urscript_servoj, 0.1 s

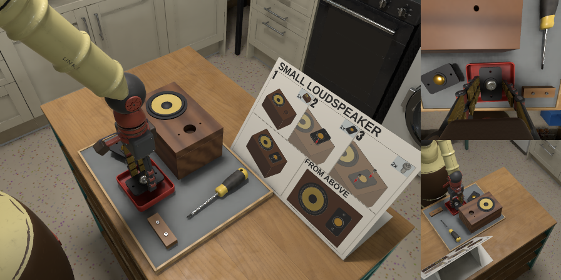R joints 17 -1 42 109 0 30 -5, 436 -123 59, 0 0 -100, -21 -98 0, 56. Torso joints 255. Camera 120 -608 803, 52 43 -74, 64 -77 0
servoj([0.2956, -0.0169, 0.7289, 1.8949, -0.0009, 0.5309, -0.0876])
rq_move(147)
set_torso([0.255])

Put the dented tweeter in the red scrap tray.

servoj([0.2953, -0.0166, 0.7292, 1.8951, -0.0017, 0.5308, -0.0868])
rq_move(117)
